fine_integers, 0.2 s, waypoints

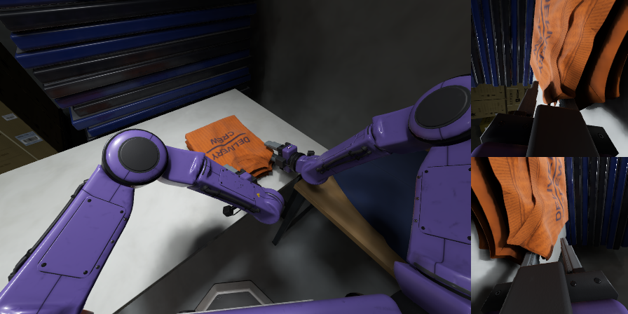R 607 -183 90, 80 49 -34, 29 18 94, 44. L 499 -7 90, 80 49 -34, -29 -18 -94, 43. Base. Head -5 49. Camera 127 -7 602, 66 -5 -75, -8 -100 0
60670,-18303,8998,10706,19169,13418,4386,49882,-737,8981,-17251,9633,-6764,4349,0,0,0,-807,8489

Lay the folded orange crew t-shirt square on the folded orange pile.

60959,-18169,9323,10669,19181,13443,4400,50039,-704,9316,-17246,9634,-6775,4350,7,0,2,-805,8492
